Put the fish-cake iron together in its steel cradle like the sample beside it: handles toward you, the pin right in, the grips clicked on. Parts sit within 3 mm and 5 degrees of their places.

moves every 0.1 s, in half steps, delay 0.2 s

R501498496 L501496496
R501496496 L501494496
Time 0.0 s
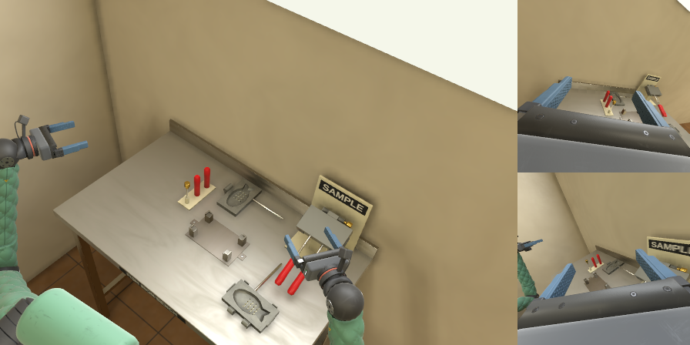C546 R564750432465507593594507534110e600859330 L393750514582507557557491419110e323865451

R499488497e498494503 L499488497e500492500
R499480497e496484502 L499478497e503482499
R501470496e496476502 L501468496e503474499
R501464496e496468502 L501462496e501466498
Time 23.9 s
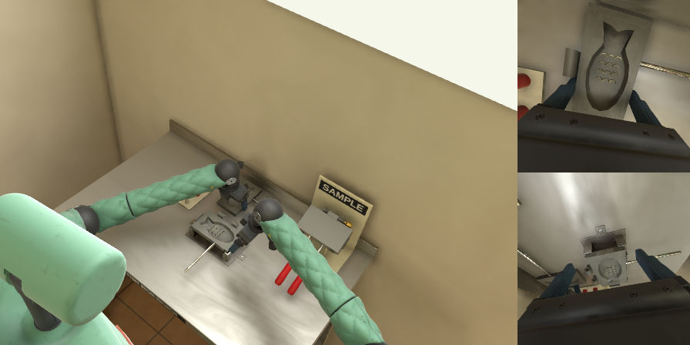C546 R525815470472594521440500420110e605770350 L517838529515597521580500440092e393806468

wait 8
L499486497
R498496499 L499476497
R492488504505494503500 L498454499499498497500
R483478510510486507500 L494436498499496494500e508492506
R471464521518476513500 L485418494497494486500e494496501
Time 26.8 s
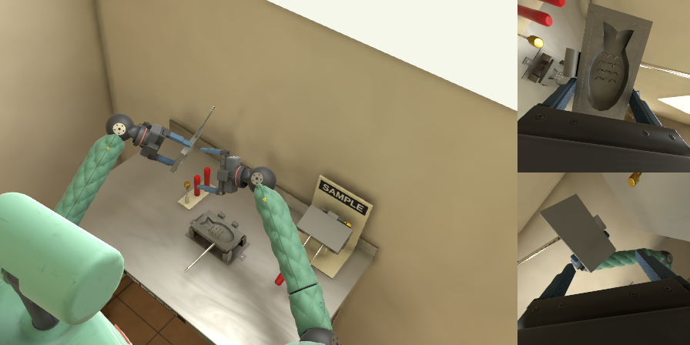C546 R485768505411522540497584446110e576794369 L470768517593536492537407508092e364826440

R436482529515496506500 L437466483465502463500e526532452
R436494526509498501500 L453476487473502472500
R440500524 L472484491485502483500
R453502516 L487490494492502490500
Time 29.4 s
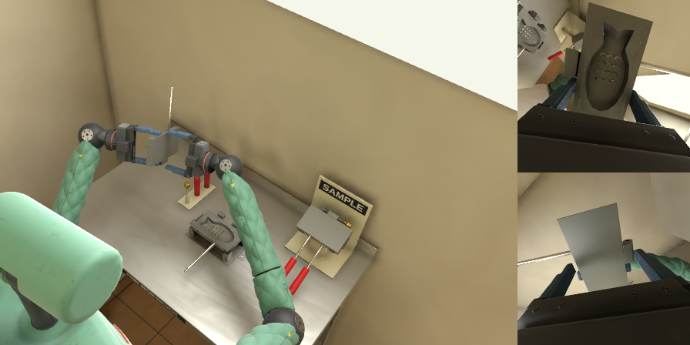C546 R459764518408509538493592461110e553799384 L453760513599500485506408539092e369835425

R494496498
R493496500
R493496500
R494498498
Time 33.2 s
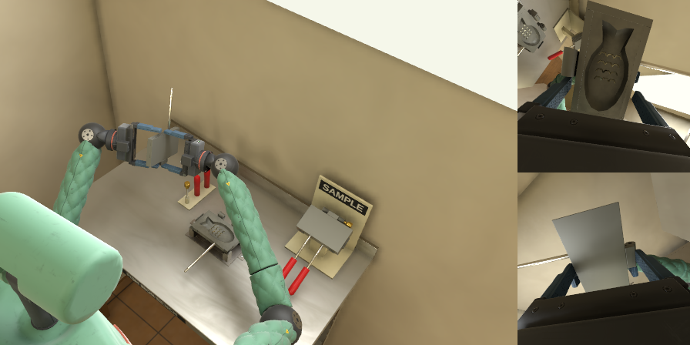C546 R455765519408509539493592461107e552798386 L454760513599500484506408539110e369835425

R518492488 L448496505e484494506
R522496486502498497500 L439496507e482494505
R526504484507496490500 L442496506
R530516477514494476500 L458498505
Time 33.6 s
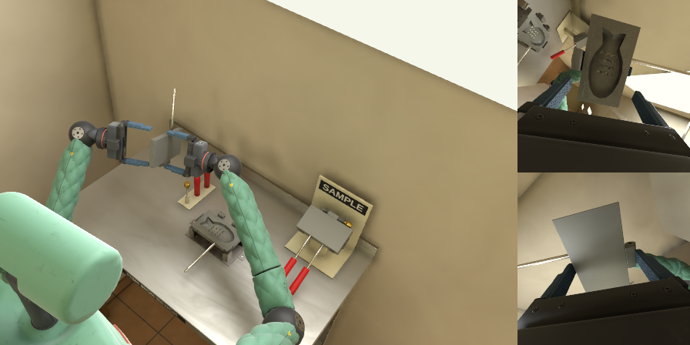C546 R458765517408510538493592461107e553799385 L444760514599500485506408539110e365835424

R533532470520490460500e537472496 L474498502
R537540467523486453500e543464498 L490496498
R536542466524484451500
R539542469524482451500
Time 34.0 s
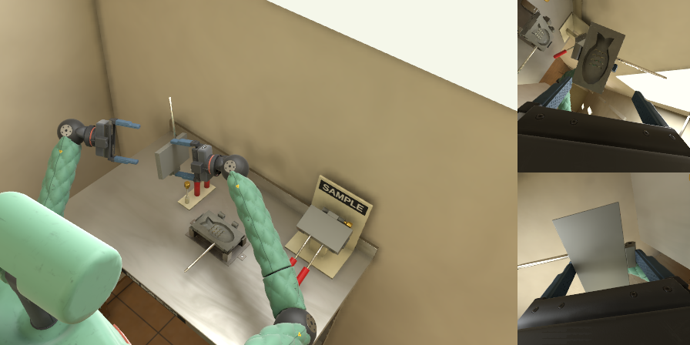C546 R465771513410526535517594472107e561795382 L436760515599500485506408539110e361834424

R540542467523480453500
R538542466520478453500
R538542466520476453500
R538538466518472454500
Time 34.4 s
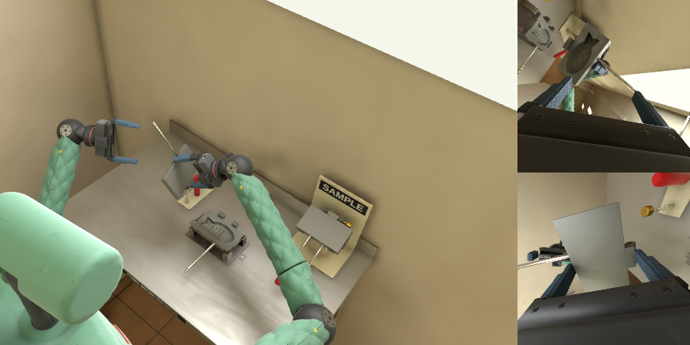C546 R473781506420552530553585493107e572785381 L436760515599500485506408539110e360834424

R541540465516470455500
R543540466515468454500 L499496497
R543538466511466456500
R541536465510464458500
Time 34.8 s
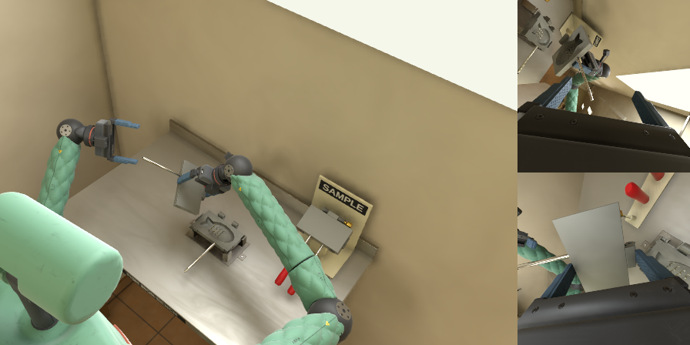C546 R481792500437574523578561517107e580775381 L436760515599500484506408539110e360834424

R541538465507464459500
R541538465504462459500
R543534466502460462500
R544536465499458463500
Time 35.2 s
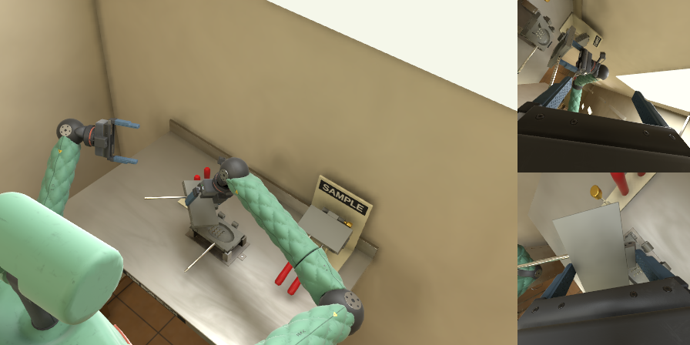C546 R491801493459590514585532542107e585766382 L436760516599500484506408539110e360833424

R544534465497458462500
R540532467496458463500
R536528469494462467500
R529520476495472475500
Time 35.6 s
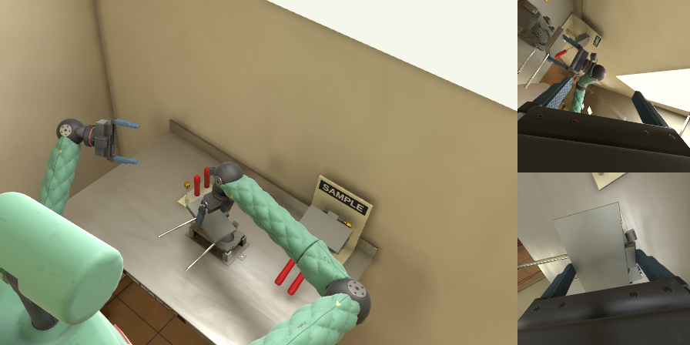C546 R500810486484599504573509568107e587757384 L436760516599500484506408539110e360833424

R517508485496484485500
R508500491497492493500
hold
hold
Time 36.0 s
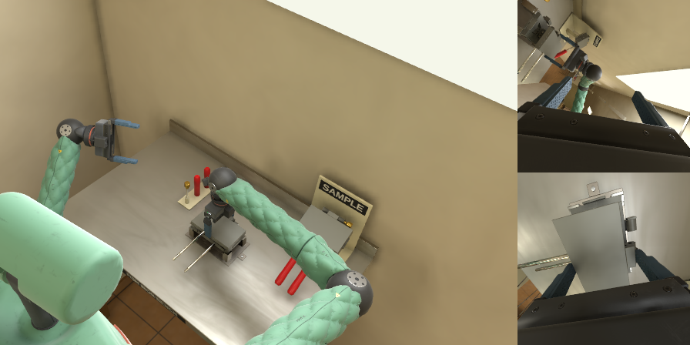C546 R505815482500600499560500580107e588751386 L436760515599500484506408539110e360833424

hold
hold
hold
R499492497
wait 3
R498494499502500501500
R498496503502500504500
R499498504504500505500
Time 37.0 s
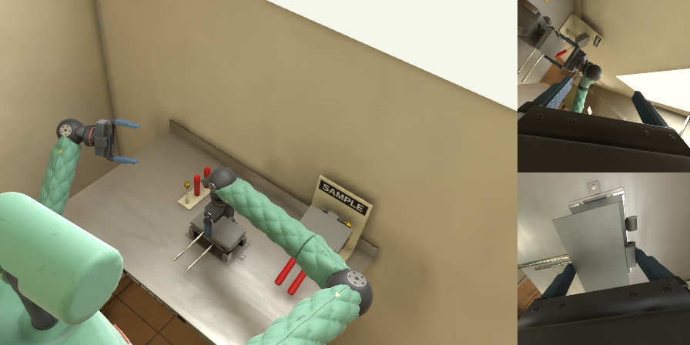C546 R505815482500600499559501580107e587751387 L436760515599500484506408539110e360833424

R501500506504500505500
R500500507504500505500
R500498507504500505500
R500498507504500505500
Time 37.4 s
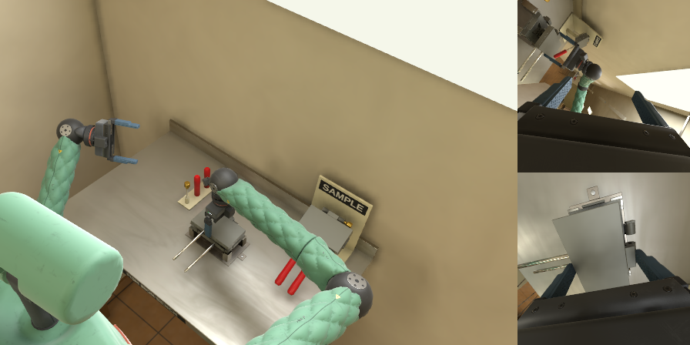C546 R505816484497600502559501580107e588752386 L436760515599500484506408539110e360833424

R500498507504500505500
R501500506502500504500
R501500506502500504500
R499500504502500504500
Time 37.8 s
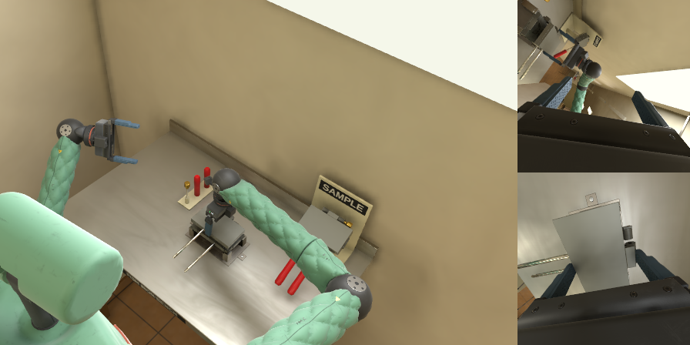C546 R505817486493600504559501580107e588754385 L436760515599500484506408539110e360833424

R500502500
R499502497
R501498496
R503494495
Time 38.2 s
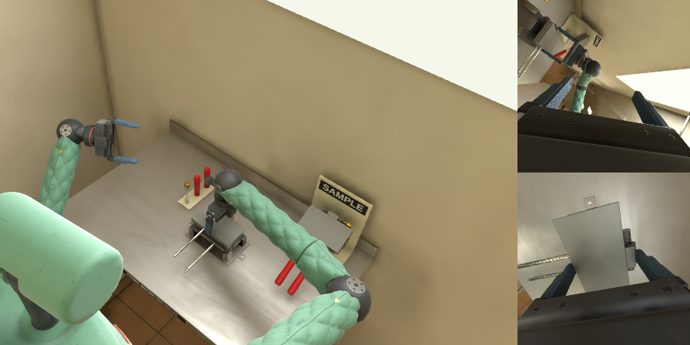C546 R505819487491600505559501580107e587755385 L436760516599500484506408539110e360833424

R505494493
R503496495498500499500
R499498497498500496500
R498500499498500496500
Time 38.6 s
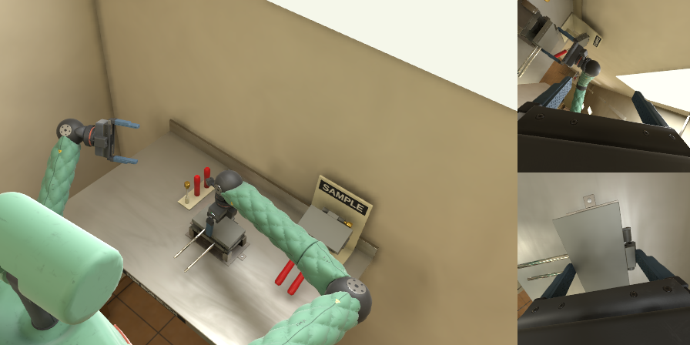C546 R505819487492600505559501580107e588756384 L436760515599500484506408539110e360833424

R497502498498500496500
R498500499
R497500501
R498498499500500500500
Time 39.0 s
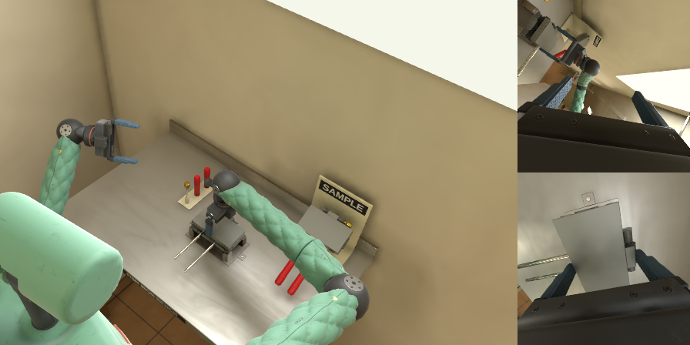C546 R505821487495600503559501580107e586755386 L436760516599500484506408539110e360833424

R497496498
R499496497
R501496496498500499500
R501496496497500498500
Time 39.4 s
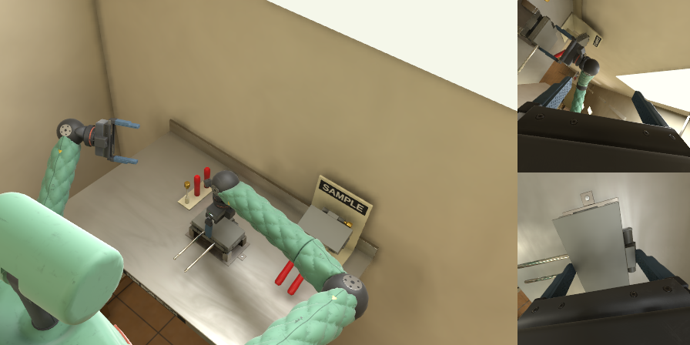C546 R505821487495600503560501580107e586755387 L436760515599500484506408539110e360833424

R501496496498500496500
R499496494498500496500
R498496496497500498500
R498496496
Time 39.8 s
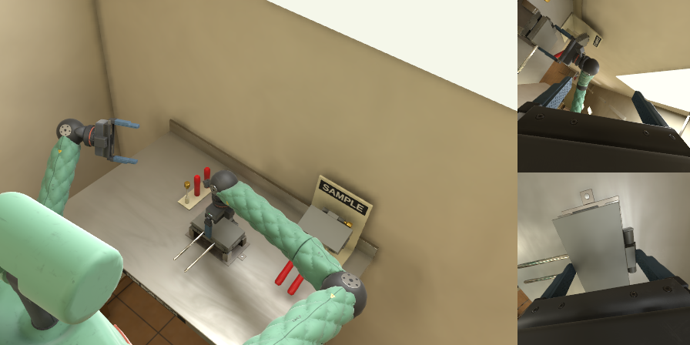C546 R505822487498600501560501580107e585755387 L436760516599500485506408539110e360833424

R499498497
R499498497
hold
hold
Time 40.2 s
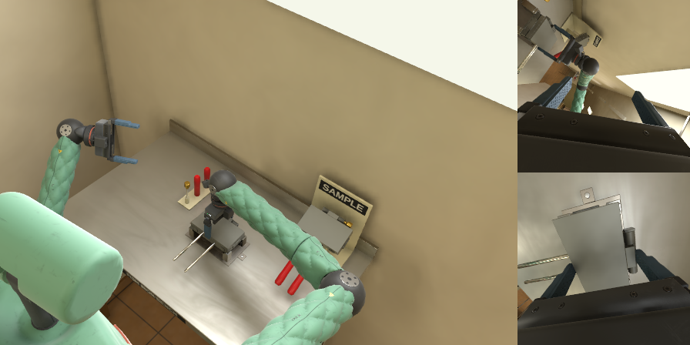C546 R504823487498600500560501580107e584755388 L436760515599500484506408539110e360833424

hold
hold
R499498497
hold
hold
R499498497500500500510
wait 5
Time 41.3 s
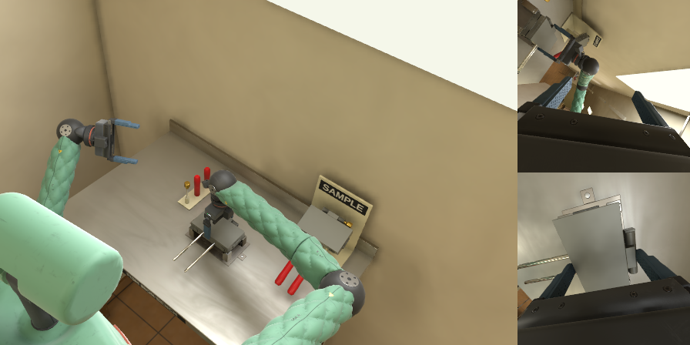C546 R504823487498600500560501580110e584755388 L436760516599500484506408539110e360833424

hold
R502490497
R502480497
R501466496
R499454497501498498460
R493444503505490496460
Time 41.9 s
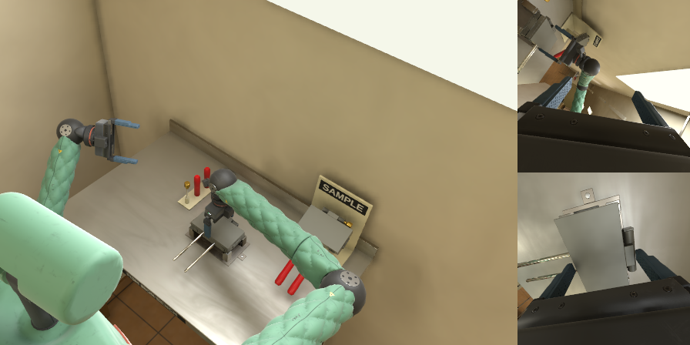C546 R505821487498600500560501580110e584754388 L436760515599500484506408539110e360833424

R486442510508482491460
R476446517514470483460
R466446525520458478472
R459454528521452473500
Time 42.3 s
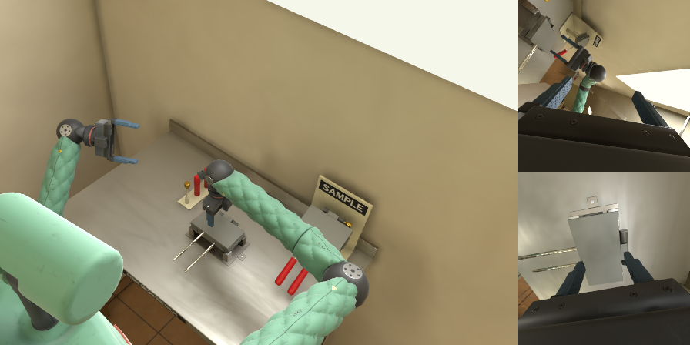C546 R503810488503600504552495585070e585748390 L436760515599500485506408539110e360833424

R458458529522452472500
R461468529521454470500
R461474529518452467500
R459482528515456464500
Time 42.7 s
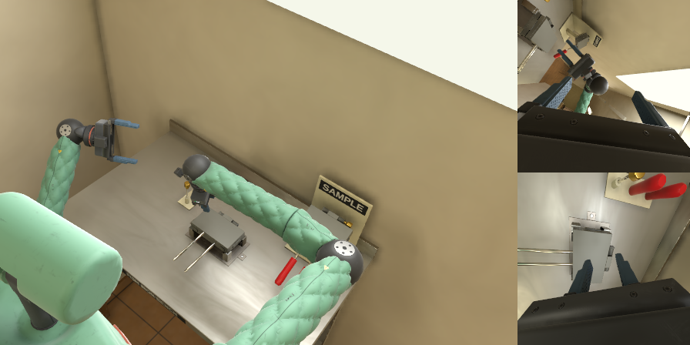C546 R494801495518596523517474595043e580737398 L436760516599500484506408539110e360833424

R459486528513458463500
R458486529513458460500
R459488528512458458500
R459494528511460456500
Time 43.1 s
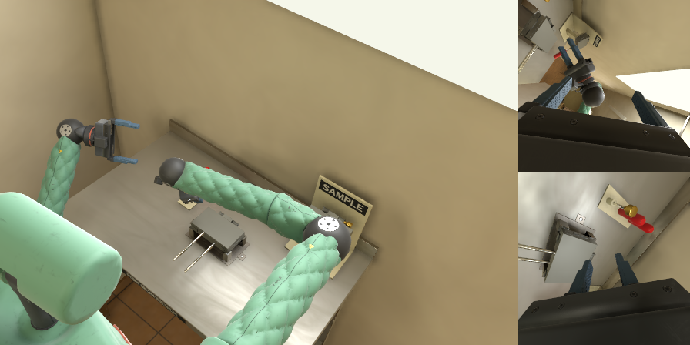C546 R485798502532585542477465591043e571726407 L436760516599500484506408539110e360833424

R460500526509464455500
R458506525506466453500
R458514525504468452500
R460520526506472453500
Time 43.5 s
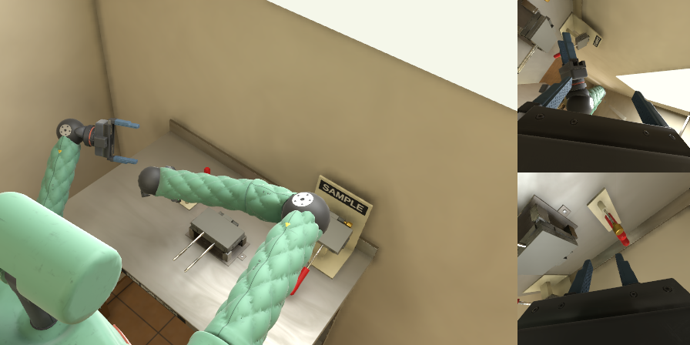C546 R476798509543569558441473576043e557716416 L436760515599500484506408539110e360833424

R461522521505474455500
R471518514502480465500
R483510507502488480500
R494504501501494491500
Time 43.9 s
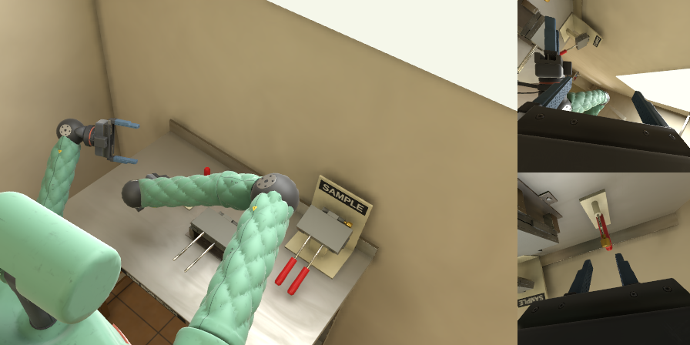C546 R467803514551551570421495561043e538710425 L436760516599500484506408539110e360833424

hold
R501496496500500500500
R499496497
R498498499
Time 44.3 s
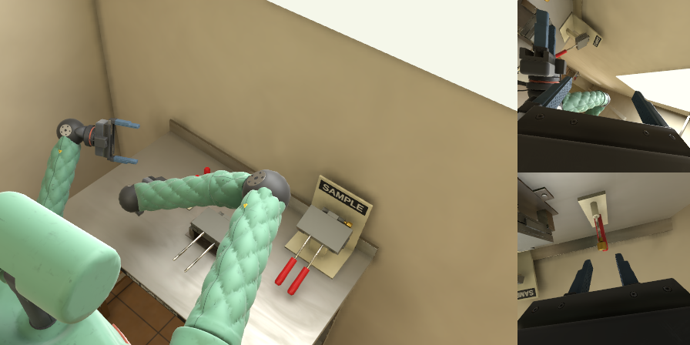C546 R466804515551547572418500558043e533709427 L436760515599500484507408539110e360833424

R503502502
R508508506
R516520516
R521528522499500502500
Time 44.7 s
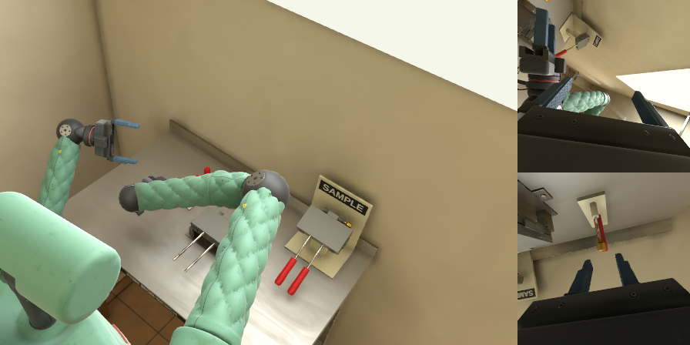C546 R466805516551547572418500558043e532710427 L436760515599500485506408539110e360833424

R523528526
R522522525
R518518523e497534501
R516512519
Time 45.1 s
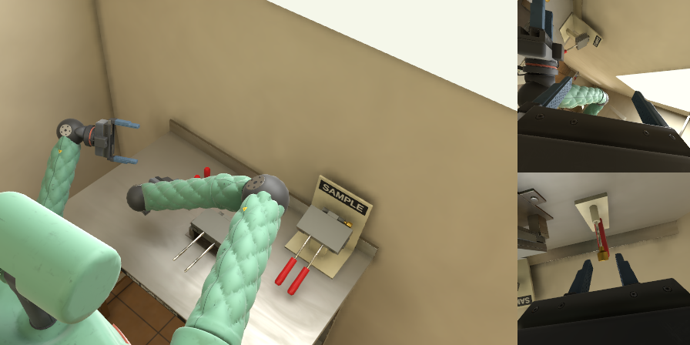C546 R471811522551548571419500558043e533714427 L436760516599500485506408539110e360833424

R513508514
R509502508
hold
hold
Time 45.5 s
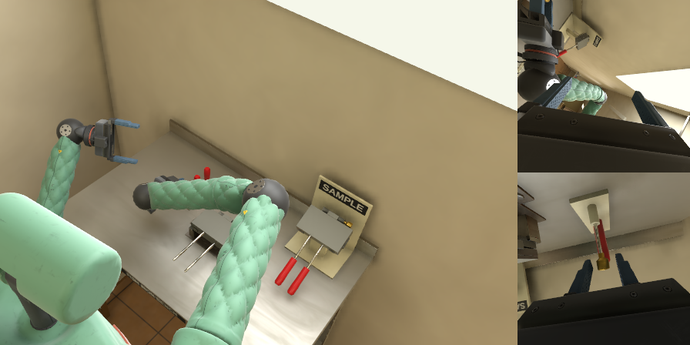C546 R474814526551548572419500558043e533717427 L436760516599500484506408539110e360834425

R499496497500502500460
R499496497500502500460
R499496497500500500460
R502496497500500500470
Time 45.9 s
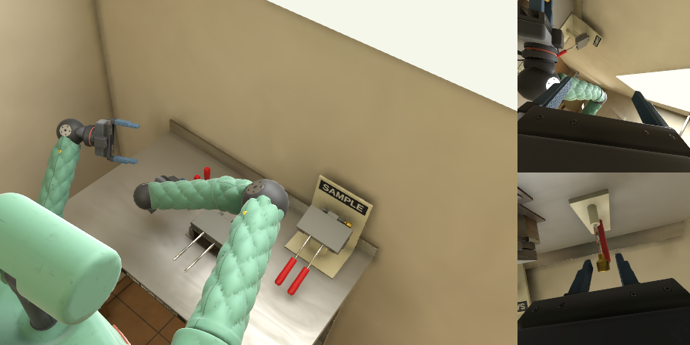C546 R474815526551548571419500559041e533718427 L436760515599500484506408539110e360834424

hold
hold
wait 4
R499486497
R499474497
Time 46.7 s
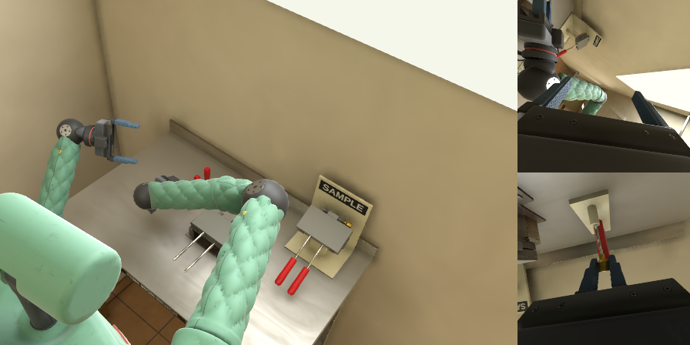C546 R474815526551548571419500559020e533718427 L436760515599500484506408539110e360834424

R501458498
R502444497
R503434495502500501500
R507432493501500506500
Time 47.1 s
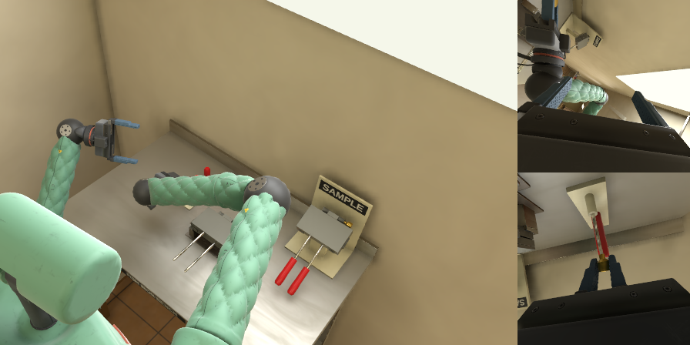C546 R474809526551548571419500559020e534714426 L436760516599500484506408539110e360834424

R521442483502504518500
R541458472503510534500
R556470461504514547500
R562480456504516554500
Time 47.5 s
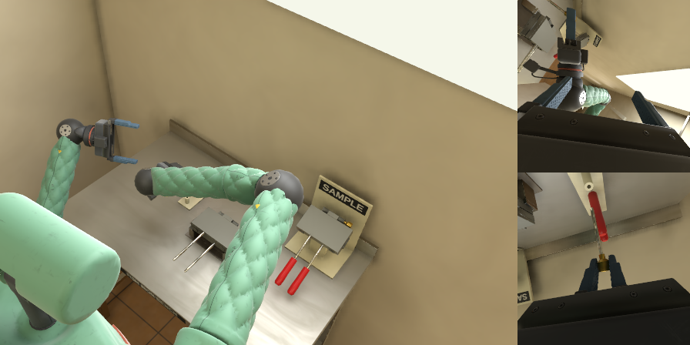C546 R477796524548552570421492560020e540706424 L436760515599500484506408539110e360834424

R565488452503518556500
R564496454500520556500
R564500454498522555500
R562506453497524554500
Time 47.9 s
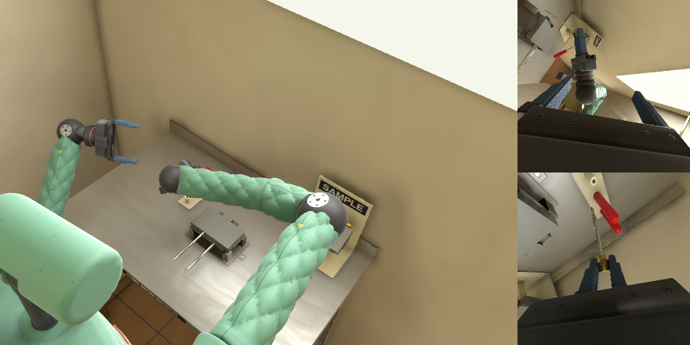C546 R490793515533567567438462569020e565709412 L436760515599500485507408539110e360834424

R562512453494526554500
R565516452492526553500
R565518452489526551500
R563518451486528551500
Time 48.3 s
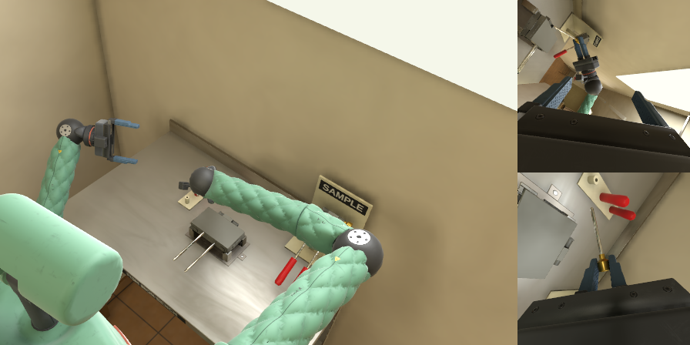C546 R504795506515579559471446579020e586720395 L436760515599500485506408539110e360834424

R561520450485530550500
R564522450481532548500
R563528451480530547500
R562534453478530543500
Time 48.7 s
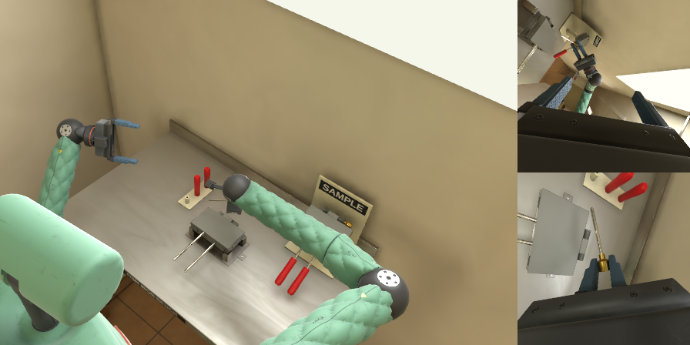C546 R517800495496587550509451587020e601732377 L436760515599500485506408539110e360834424

R563540451475532543500e526542438
R561544450473532542500
R557550452475528536500
R552558456477524530500
